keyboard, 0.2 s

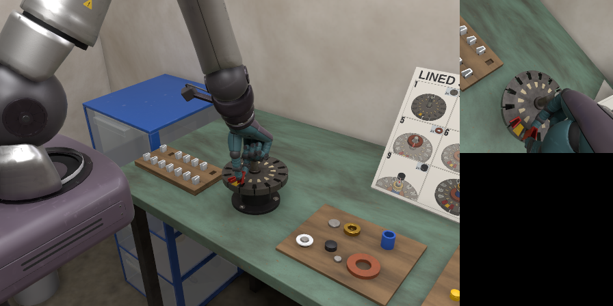R -1 478 774, -12 97 -22, 49 25 84, 4, tips 15 33 124, 16 61 125, 7 44 63, -10 43 56, -22 42 51. Base. Camera 592, -3 48 87, 100 6 0

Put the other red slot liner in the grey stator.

> a2 f2 x4
